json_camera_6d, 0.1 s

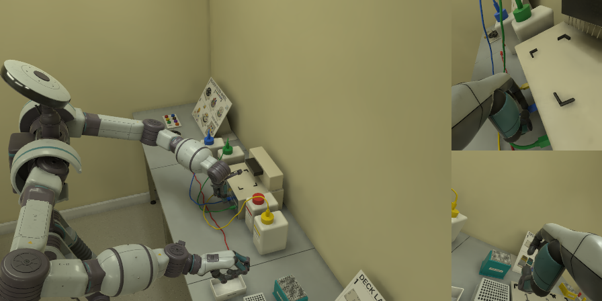R 45 438 1397, 54 68 50, 84 -48 -25, 16, tips 24 33 133, 26 84 135, 8 54 93. L -13 253 2011, 19 89 40, 39 31 -87, 0, tips 24 -46 133, 27 -67 136, 9 -54 87. Base. Camera 1394, 0 -83 -56
{"right": {"position": [0.045, 0.438, 1.397], "rotation": [-0.071, -0.558, 0.827, 0.839, -0.482, -0.252], "gripper": 0.016, "thumb": [0.024, 0.033, 0.133], "index": [0.026, 0.084, 0.135], "middle": [0.008, 0.054, 0.093]}, "left": {"position": [-0.013, 0.253, 2.011], "rotation": [0.902, -0.323, 0.285, 0.385, 0.309, -0.869], "gripper": 0.000, "thumb": [0.024, -0.046, 0.133], "index": [0.027, -0.067, 0.136], "middle": [0.009, -0.054, 0.087]}, "base": [0.000, 0.000, 0.000]}

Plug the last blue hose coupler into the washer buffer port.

{"right": {"position": [0.048, 0.439, 1.399], "rotation": [-0.071, -0.557, 0.827, 0.841, -0.480, -0.251], "gripper": 0.016, "thumb": [0.024, 0.033, 0.133], "index": [0.025, 0.084, 0.135], "middle": [0.008, 0.054, 0.093]}, "left": {"position": [-0.005, 0.251, 2.014], "rotation": [0.902, -0.324, 0.286, 0.387, 0.309, -0.869], "gripper": 0.000, "thumb": [0.025, -0.052, 0.130], "index": [0.029, -0.059, 0.132], "middle": [0.009, -0.054, 0.086]}, "base": [0.000, 0.000, 0.000]}
